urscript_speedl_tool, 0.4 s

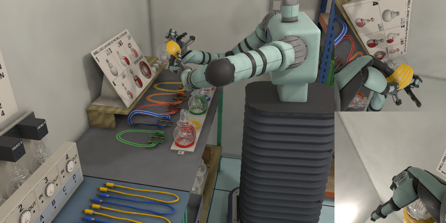R 19 370 1477, 19 -65 -74, -93 -36 7, 23, tips 13 -9 104, 16 29 61, 5 26 61. L 18 455 1396, 11 -55 83, 67 -57 -47, 8, tips 11 -28 104, 19 -49 105, 4 -49 105. Base. Camera 1596, -2 47 88, 100 5 0

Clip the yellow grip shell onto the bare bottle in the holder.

speedl(in_tool([0.000, 0.000, 0.000, 0.00, 0.00, 0.00]), a=5) # right
rq_move(177) # right
set_thumb([0.000, 0.000, 0.000]) # right
set_index([0.000, 0.000, 0.000]) # right
set_middle([0.000, 0.000, 0.000]) # right
speedl(in_tool([0.005, -0.008, -0.043, 0.00, 0.00, 0.00]), a=5) # left
rq_move(215) # left
set_thumb([0.000, -0.003, 0.000]) # left
set_index([0.000, -0.004, 0.000]) # left
set_middle([0.002, -0.006, 0.000]) # left
set_base([0.000, 0.000, 0.000])
